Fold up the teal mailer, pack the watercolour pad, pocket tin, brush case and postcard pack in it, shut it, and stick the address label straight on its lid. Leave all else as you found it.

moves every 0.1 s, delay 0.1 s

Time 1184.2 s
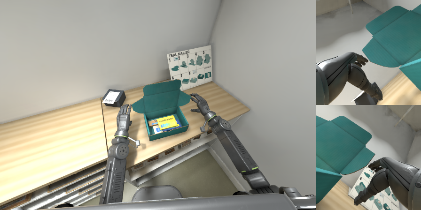C548 R555616357453547575476412540081t513490603i518589604m503589605r489590602l477588586e597616245 L465616338499547588500588453081t512510603i518410604m503411605r489410602l477414587e464625215 E497548

hold
hold
hold
hold
hold
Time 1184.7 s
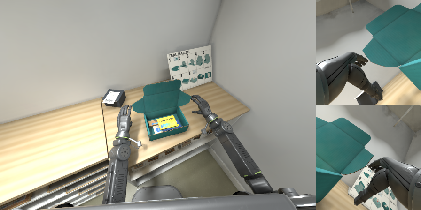C548 R555616356454547575476412540081t513490603i518589604m503589605r489590602l477588586e597616243 L465617338498547588501588453081t512510603i518410604m503411605r489410602l477414587e465624214 E497548

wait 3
Le495500500
hold
hold
Le494501500
hold
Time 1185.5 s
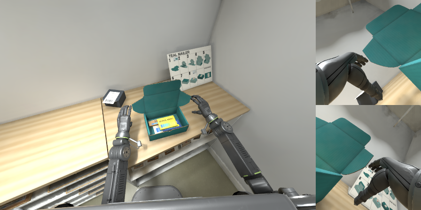C548 R555616356454547575476412540081t513490603i518589604m503589605r489590602l477588586e597616243 L465617338498547588501588453081t512510603i518410604m503411605r489410602l477414587e464625214 E497548

hold
Le493502500
hold
Le491502500
hold
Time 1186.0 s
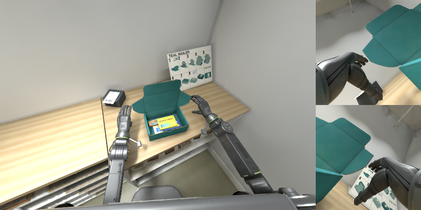C548 R555616356454547575476412540081t513490603i518589604m503589605r489590602l477588586e597616243 L465617338498547588501588453081t512510603i518410604m503411605r489410602l477414587e462625214 E497548

Le487501501
Le482502501
Le472503503
Le458503506
L499499499e442501512
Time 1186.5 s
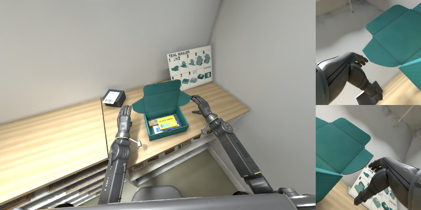C548 R555616356454547575476412540081t513490603i518589604m503589605r489590602l477588586e597616243 L465617338498547588501588453081t512510603i518410604m503411605r489410602l477414587e453626215 E497548

R497499498500501499500 L501499499e447499514
R495499497500502499500 L502499499500498500500e464499512
R493500496500503500500 L504498499e482499509
R492500495500503500500 L505498499500497500500e492500507
R492499494 L504498498e493500506
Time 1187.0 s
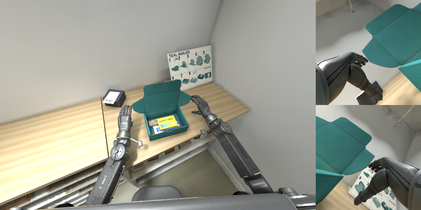C548 R554616356456547576476412541081t513490603i518589604m503589605r489590602l477588586e596616242 L466617338497547588502588453081t512510603i518410604m503411605r489410602l477414587e439626219 E497548

R491499492 L502499498e492499505
R490499489 L501500498
R488499488 L501500498i500501500
R487499489 L501500497
R486500490i501500500 L502499497
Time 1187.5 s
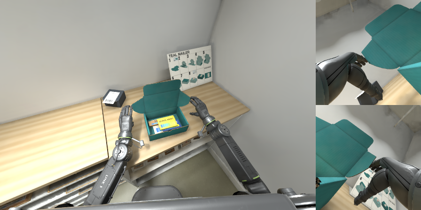C548 R550616353457547577477412541081t513490603i517589604m503589605r489590602l477588586e595617239 L467616337495547588503588453081t512510603i517411604m503411605r489410602l477414587e438626220 E497548

R486500491500499500500 L501499497
R486499492 L501499497
R488499493500498500500i502500500 L501499496
R488499494
R488499495501498500500i502499500 L502499496i501500500
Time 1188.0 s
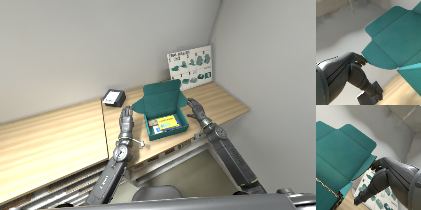C548 R545616350456547576477412541081t513490603i518589604m503589605r489590602l477588586e594618237 L468616336495547588503588453081t512510603i517411604m503411605r489410602l477414587e438626219 E497548

R488500495i501498500 Li501501501
R491500496i501497501 L501499497i502502501
R494500497500499499500i501497501 Li502503501
Ri501495502 Li502504501l500498499
Ri501494502
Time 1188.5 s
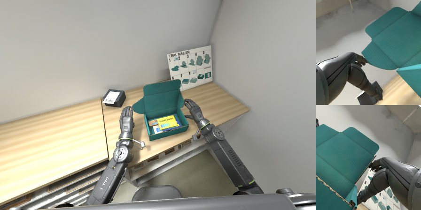C548 R542616348454547576476412540081t513490603i517587604m503589605r489590602l477588586e593619237 L468616336495547588503588453081t512510603i517413605m503411605r489410602l476414587e438626219 E497548

Ri501494502 Li502502501
Ri501494501 L500500499i502503501
L501500498
L503500497i501504501
Ri502496501 L505500496
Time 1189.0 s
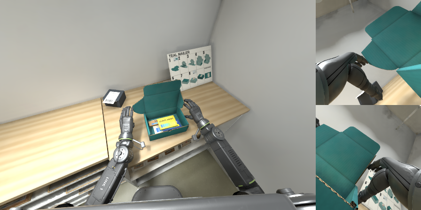C548 R542617348454547576476412540081t513490603i517581606m503589605r489590602l477588586e593618237 L468616336495547588503588453081t512510603i518415605m503411605r489410602l476412586e438626219 E497548

L506500494
L507500494
L507500493
L507501494e500500498
R499500499 L507501494e496500499
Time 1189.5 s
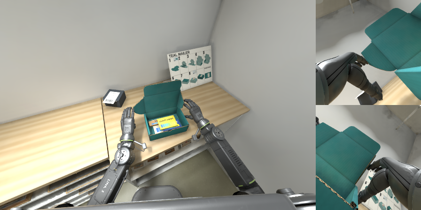C548 R542616348454547576476412540081t513490603i517579607m503589605r489590602l477588586e593618237 L471616334495547588503588453081t512510603i517417606m503411605r489410602l476412586e440625217 E497548

R498500498i501499501 L507501494
R497500498 L508501493i503502501
R496499498i502502500 L508501493e498499499
R496499499i502504499 L508501493
R495499498i502506498 L508501494i503502500e494499502
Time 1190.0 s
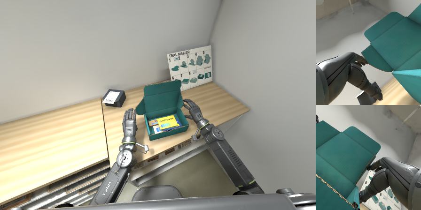C548 R541617348455547576476412540081t512490603i517578607m503589605r489590602l477588586e593618237 L473616331495547588503588453081t512510603i518416606m503411605r489410602l476412586e439625216 E497548

R494499498i502509497 L508500494i502501500
R492499497t502500500i502511497 L508500495500501500500i502500500
R491499497i503512496 L508500495500502500500i501499500
R491499496t503500500i503511496 L508500495
R490499497t503499500i502510496 L507499497500502501500
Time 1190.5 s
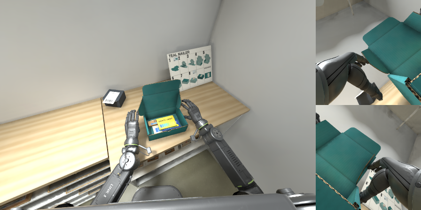C548 R539617348455547576475412540081t511490603i518585606m503589605r489590602l477588586e592619237 L477616329496547588503588453081t512510603i519416606m503411605r489410602l476412586e438625216 E497548

R490499496i502509496 L505499498
R489499496i502509496 L504499500500502500500i500501500
R490499496 L503500500i500500499
L502500500
Li500501500
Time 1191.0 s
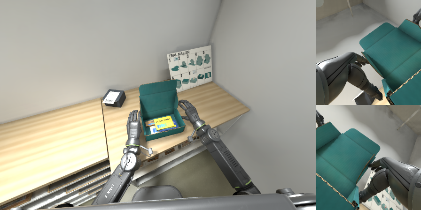C548 R536617347454547576476412540081t513489603i518590604m503589605r489590602l477588586e591620237 L479616329498547588501588453081t512511603i518417605m503411605r489410602l476412586e438625217 E497548

Ri501505498 Li500500501
Ri501504498 Li500501501
Li501502501
Ri501501499
L501500500
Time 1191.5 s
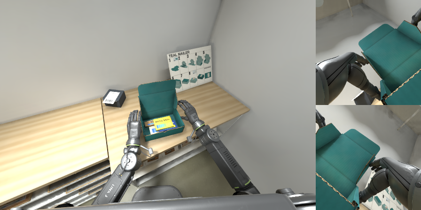C548 R535617346454547576476412540081t513489603i518593602m503589605r489590602l477588586e591620237 L479616329498547588501588453081t512510603i517417606m503411605r489410602l476412586e438625217 E497548

Ri501499500 L503500500i501501500
R498499500 L502500502
R497499502500501500500t502500500i501497501 L500500504500501500500i501500500
R496499505500502500500i501495502 L497500508500502500500
R494499507500503500500i501493503 L494500512500503501500i502500500
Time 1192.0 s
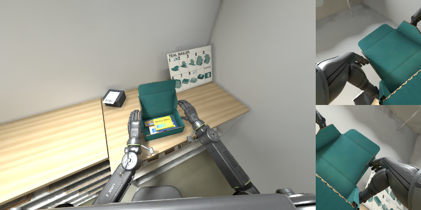C548 R535617347455547576476412540081t513489603i518592602m503589605r489590602l477588586e590620238 L479616330499547588501588453081t512511603i517417606m503411605r489410602l476412586e439626218 E497548

R493499508500503500500i501491503 L492500515500504501500
R492500509500504500500i501491503 L491500516500504500500
R492500510500504500500i501492502 L490500517500504500500
R492499510500504500500t501502501i501494502 L490500518500504500500i501501501
R492499510500504500500i501495501 L491500518500505500500t501500500i501502501
